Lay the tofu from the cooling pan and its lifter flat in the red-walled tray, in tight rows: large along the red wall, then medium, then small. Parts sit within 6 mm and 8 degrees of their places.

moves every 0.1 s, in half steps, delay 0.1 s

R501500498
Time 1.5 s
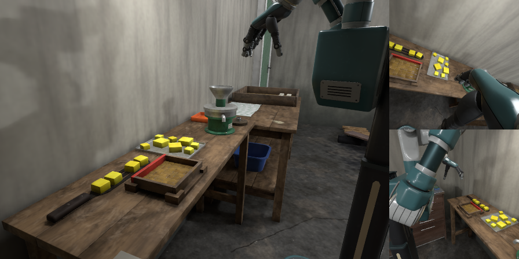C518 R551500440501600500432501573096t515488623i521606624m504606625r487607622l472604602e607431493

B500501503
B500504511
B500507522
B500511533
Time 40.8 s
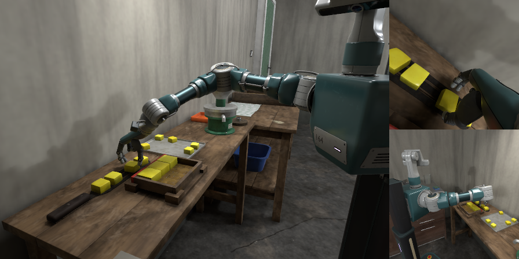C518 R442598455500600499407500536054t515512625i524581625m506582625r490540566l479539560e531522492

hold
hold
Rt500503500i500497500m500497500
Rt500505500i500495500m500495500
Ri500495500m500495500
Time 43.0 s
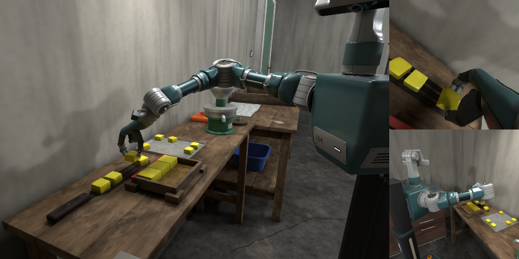C518 R445585452499600499407500537040t515518624i524574625m506574625r490541561l479540555e533516493

R584486408501506498500
R585496406500506500500
R585504406500506500500
R579510414
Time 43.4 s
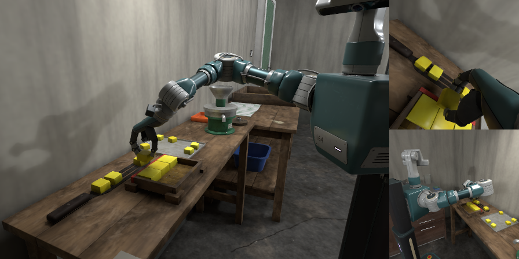C518 R461580434499600500409500541040t515518624i524574625m506574625r490541561l479540555e532512491

R561520433501502498500e474494464
R540526455
R521518478
hold
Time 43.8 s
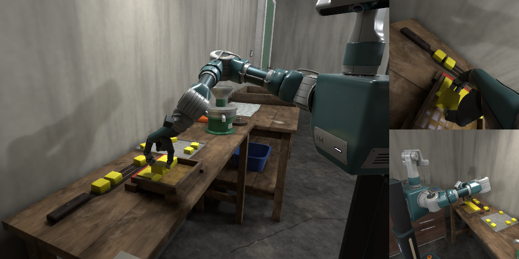C518 R474584421499600500410499543040t515518624i524574625m506574625r490541561l479540555e527511484

R504500498
hold
hold
R502502497501502498500
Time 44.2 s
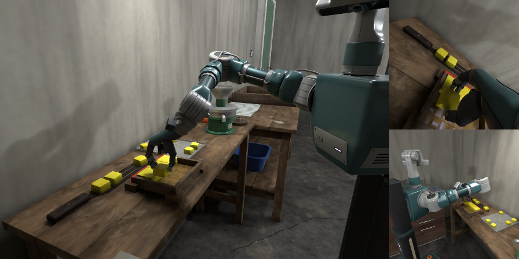C518 R475584420500600500410500543040t515518624i524574625m506574625r490541561l479540555e526511484

R502506497503502500500
R502514497
R501520498503500502500
R504518498506500509500
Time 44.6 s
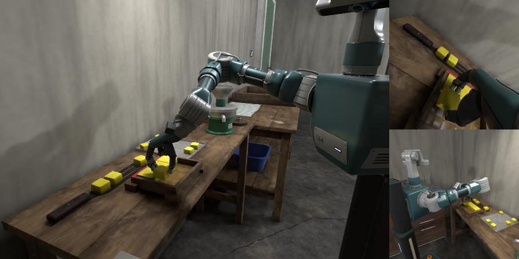C518 R475587420500600501410500544040t515518624i524574625m506574625r490541561l479540555e526512482

R508512496507500517500
R512510494509500521500
R512510494510500520500
R510510493510500520500
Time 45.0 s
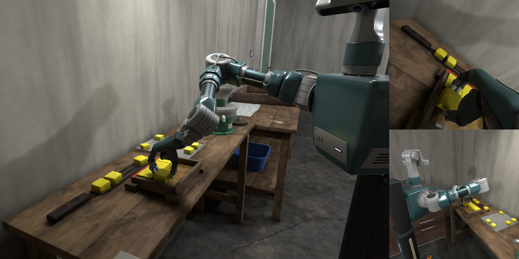C518 R476590419488599507411486543040t515518624i524574625m506574625r490541561l479540555e524513480

R510510493510500520500
R504510495
R498508496502500504500t500503500
R495504496t500501500i500499500m500499500
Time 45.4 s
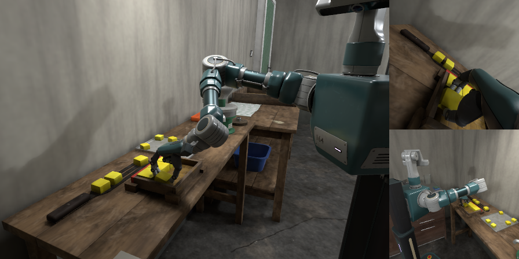C518 R476592419478597512413475542040t515518624i524574625m506574625r490541561l479540555e521515476

Rt500499500i500501500m500501500
Rt500499500i500502500m500502500
Rt500498500i500503500m500503500
Rt501498500i500504500m500504500
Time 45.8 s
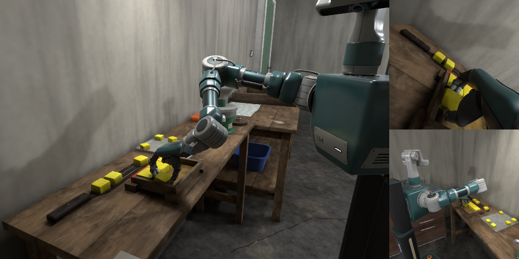C518 R476592418478597512413475542043t515516624i524574625m506574625r490541561l479540555e520516476

hold
hold
Ri501504501m500502501
Rm500502501
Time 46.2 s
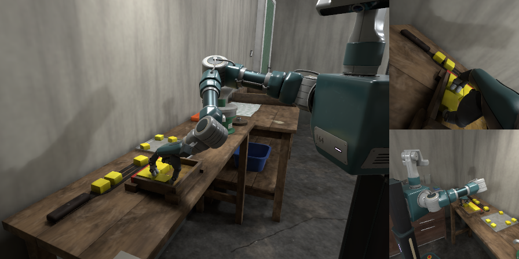C518 R476592418478597512413475542046t516515624i524575625m506577625r490541561l479540555e520516476

Ri501504501
Ri501504500
Ri501505500
R500500500
R498498503
R493496507m500502500
R489496509i500506500
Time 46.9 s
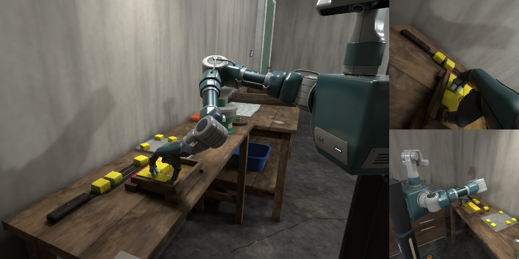C518 R476592418478597512413475542047t516515624i524576625m506577626r490541561l479540555e521516476

R490498507i499499500
R493498503i499497500m500499500
R496498499
R498498499
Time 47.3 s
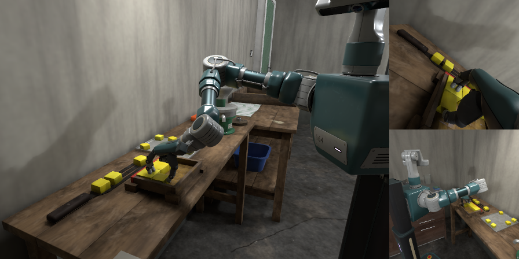C518 R473592420478597512413475543050t516514624i524579625m506579626r490541561l479540555e521515477

Rt500502500
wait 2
R504498498t499499500i500504500m500504500r500500502l500500501
R505494496l500500502
R505478496t499498500r500500502
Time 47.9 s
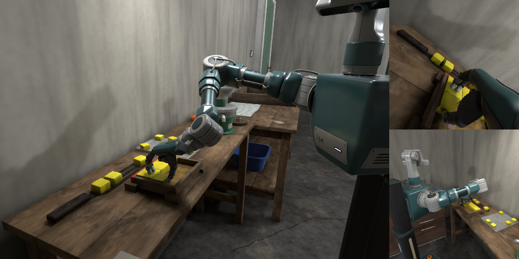C518 R473592420478597512413475542050t516513624i524579625m506579626r490541561l479540556e521515477

R505462496r500500502l500500502
R504456498t500499500r500500502
R497462500
R467476511498500496500r500499501l500500501
